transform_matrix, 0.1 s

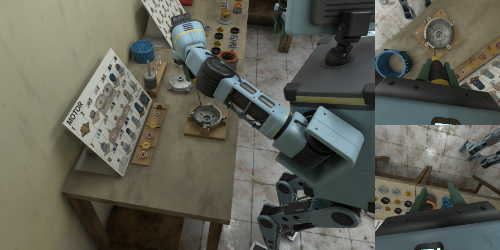R 395 -353 230, 0 1 -100, -76 64 0, 50. L 570 78 189, -30 9 -95, 42 91 -5, 31. Base. Camera 51 856 927, 38 -55 -74, -82 -58 1
right matrix: -0.644 -0.765 0.003 0.395 -0.765 0.644 0.005 -0.353 -0.006 0.001 -1.000 0.230; gripper: 0.050
left matrix: -0.854 0.422 -0.304 0.570 0.416 0.905 0.090 0.078 0.313 -0.049 -0.948 0.189; gripper: 0.031
base: 0.000 0.000 0.000

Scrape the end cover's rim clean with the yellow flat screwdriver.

right matrix: -0.644 -0.765 0.002 0.396 -0.765 0.644 0.004 -0.352 -0.004 0.001 -1.000 0.231
left matrix: -0.929 0.209 -0.305 0.573 0.199 0.978 0.064 0.108 0.311 -0.001 -0.950 0.183; gripper: 0.000
